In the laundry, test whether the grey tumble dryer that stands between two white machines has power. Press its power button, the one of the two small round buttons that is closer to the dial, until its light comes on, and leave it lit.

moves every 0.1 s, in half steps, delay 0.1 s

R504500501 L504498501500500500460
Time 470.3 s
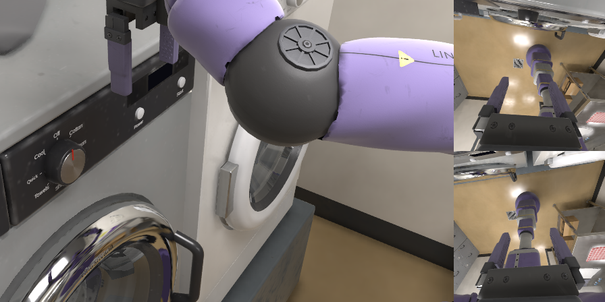C535 R527563442500600500548500588068e574540463 L486573383500600500548500588068e515548340

L505506507502500506460
L508516516508500516460e500506489
L510528528512500523460e504510482
L512538540517500530460e504520486
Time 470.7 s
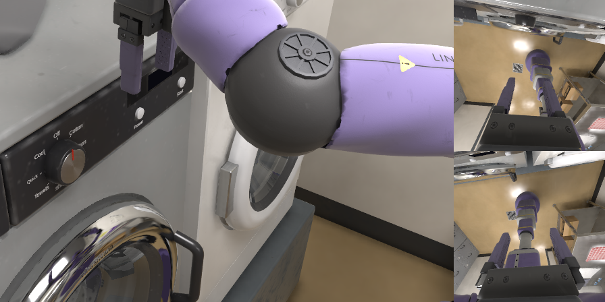C535 R527563442500600500548500588068e574540463 L486575386492600504548501588040e515549338

L514546550518500534468e501530496
L514552557518500534500e499532504
L512556559520502531500e500540511
L512554559520502533500e501546515
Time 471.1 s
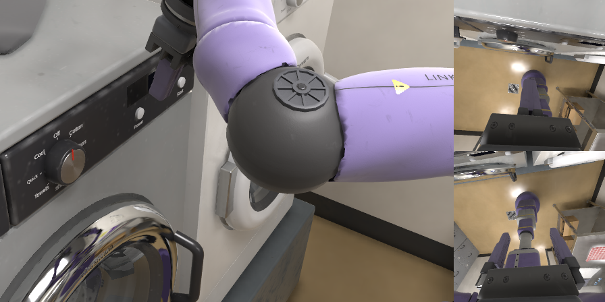C535 R528564442500600500548500588068e574540463 L488587397468593516548501588000e516554336

L510554558520500533500
L508554559518500534500
L504554560518502534500
L502554559518502534500
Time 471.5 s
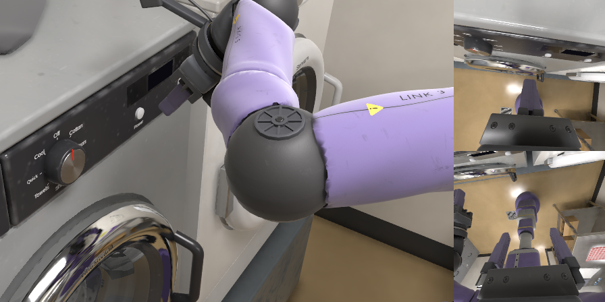C535 R528563442500600500548500588068e574540463 L490599410446579529548501588000e516564339

L495548553520500533500
L489542546521502535500
L485530535515502531500
L485520522512502523500
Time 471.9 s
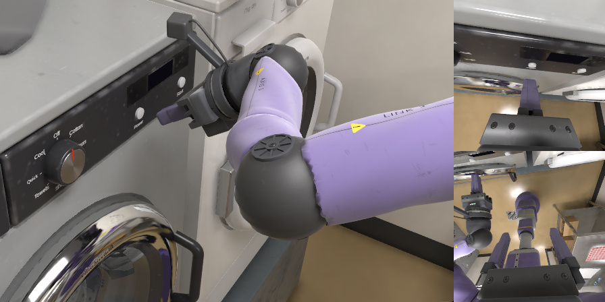C535 R528564442500600500548500588068e574540463 L487610422429558539549500587000e519575346

L491510510507500514500
L498502501
L501500497501500502500
hold
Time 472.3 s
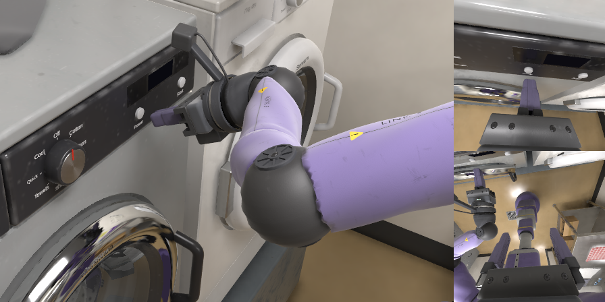C535 R528564442500600500548500588068e574540463 L485612424424550542549500587000e521579348

L502498499
L500498500
L496500499503500501500
L494502500
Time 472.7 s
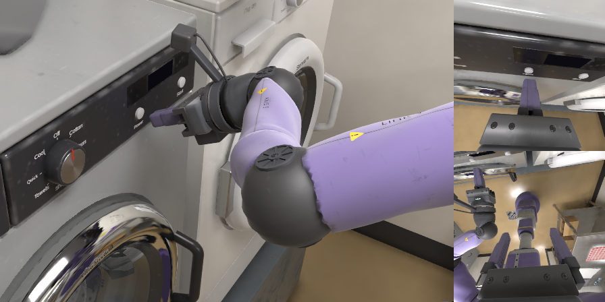C535 R528564442500600500548500588068e574540463 L485612424424550542549500587000e521579348

L494504500
L494504502
L494502502
L496500501
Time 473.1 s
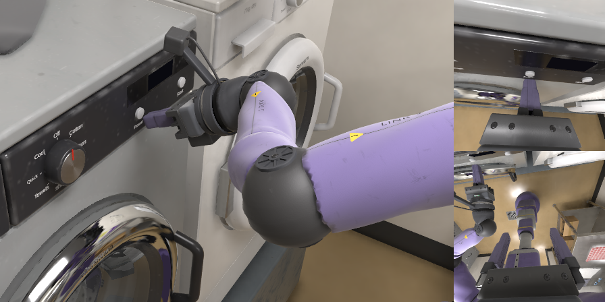C535 R528564442500600500548500588068e574540463 L483613425424549543549500587000e521580349

L494500502
L494498502
L494498502
L494498502
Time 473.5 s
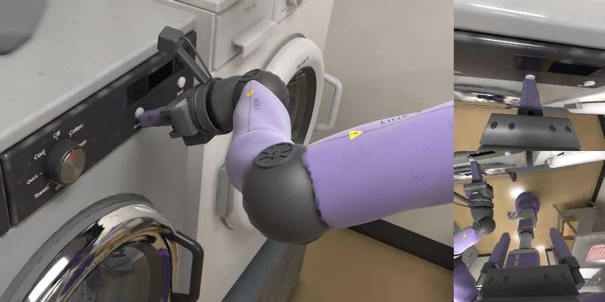C535 R528564442500600500548500588068e574540463 L481613425424550543549500587000e521580350

L494498502
L493498505
L500500500500500500500
L500498500
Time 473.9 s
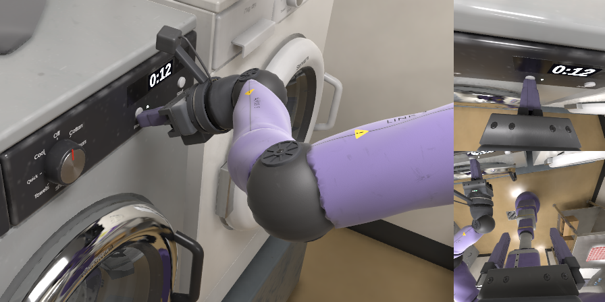C535 R528563442500600500548500588068e574540463 L481613426424550542549500587000e521579351

hold
R506498498
hold
hold
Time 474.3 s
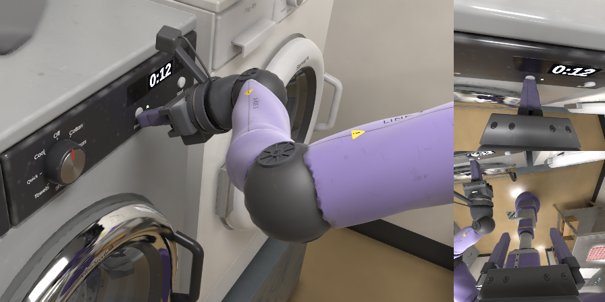C535 R528564442500600500548500588068e574540463 L481613426425550542549500587000e521579350

L509498495
L521496488500500500540
L538494480500500500540
L553490471501500502540
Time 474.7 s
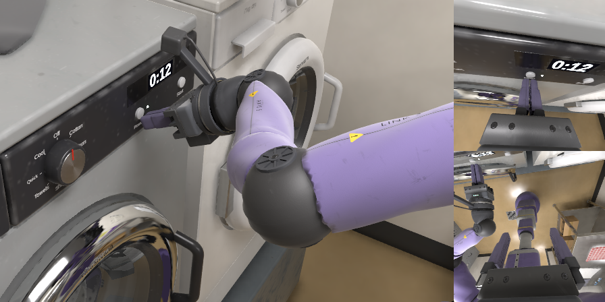C535 R527564442500600500548500588068e574540463 L485613423425550543549500587016e521580347

L568482463501500502540
L575476459500500500537e503498471
L575472459e500496477
L570468463e502500482
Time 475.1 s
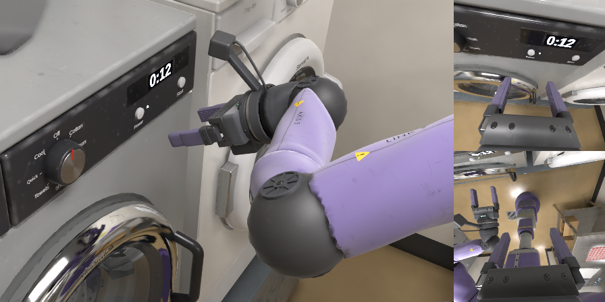C535 R528563442500600500548500588068e574540463 L498608416424549543549500587066e522581342

L555474470e502500489
L539480480
L524488489
hold
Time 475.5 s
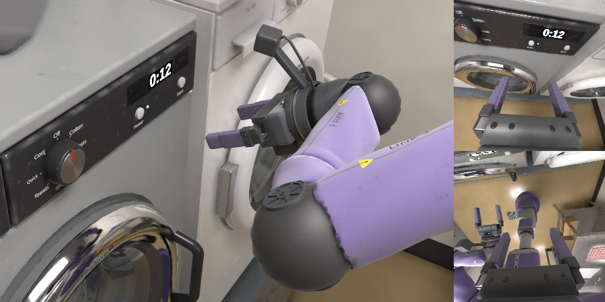C535 R528564442500600500548500588068e574540463 L509603410424550543549500587068e522581338

hold
hold
hold
hold
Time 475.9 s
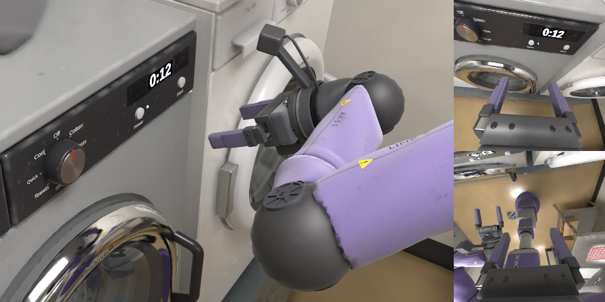C535 R528564442500600500548500588068e574540463 L509603410424550543549500587068e522581338

L506498498
hold
L504498499
hold
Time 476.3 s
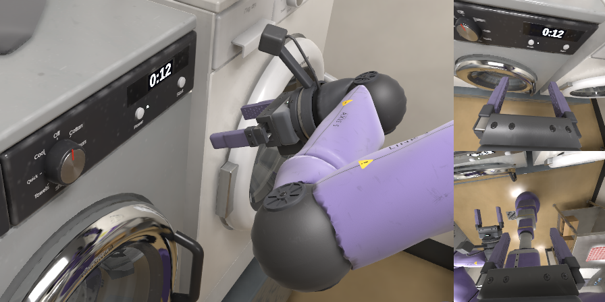C535 R528563442500600500548500588068e574540463 L509603410424550543549500587068e523581338

hold
hold
hold
hold
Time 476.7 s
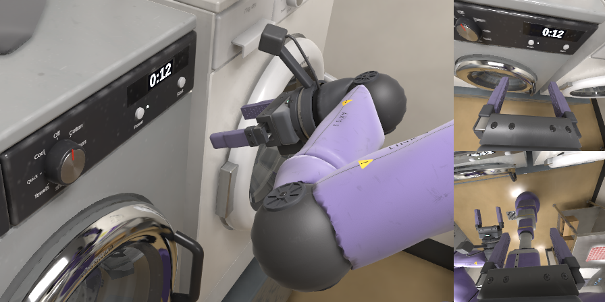C535 R528564442500600500548500588068e574540463 L509603410424550543549500587068e523581338

hold
hold
hold
hold
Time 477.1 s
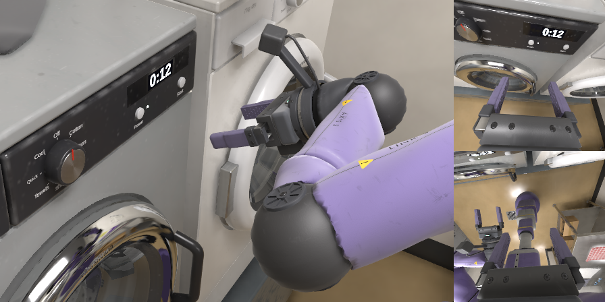C535 R528564442500600500548500588068e574540463 L509603410424550543549500587068e523581338

hold
hold
hold
hold
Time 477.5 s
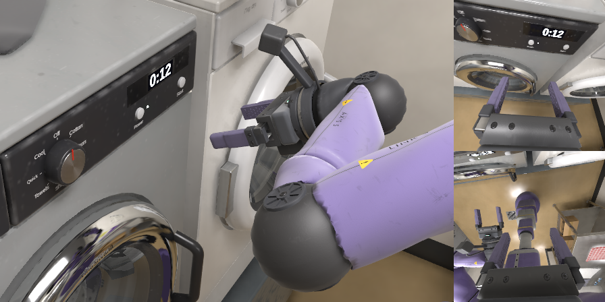C535 R528564442500600500548500588068e574540463 L509603410424550543549500587068e523581338

hold
hold
hold
hold
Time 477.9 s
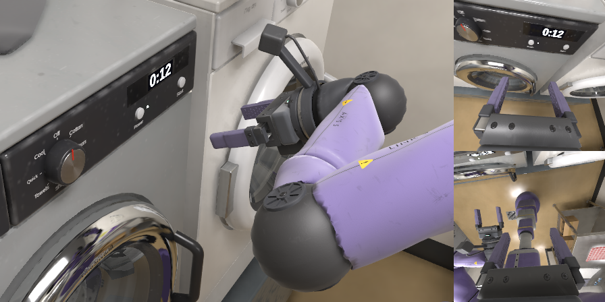C535 R528564442500600500548500588068e574540463 L509603410424550543549500587068e523581338

done
